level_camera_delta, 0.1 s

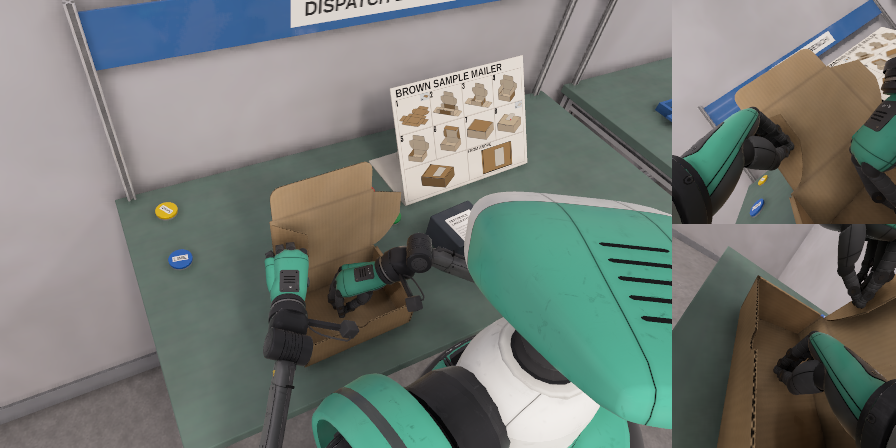R 80 937 595, -15 99 -1, -99 -15 -6, 0, tips 14 47 122, 22 50 126, 5 50 124, -13 51 122, -28 53 109. L -24 799 615, -4 68 74, 4 74 -67, 0, tips 13 -48 122, 22 -50 125, 4 -50 125, -13 -51 122, -28 -53 110. Base. Camera 1834, 5 74 67, 100 -7 0

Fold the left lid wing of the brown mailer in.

R504489499499499497500t504523487i497483492m500493497r500500500l500500500 L509504490495500499500t505477488i498516492m501508496r500500500l500500500 B500500500
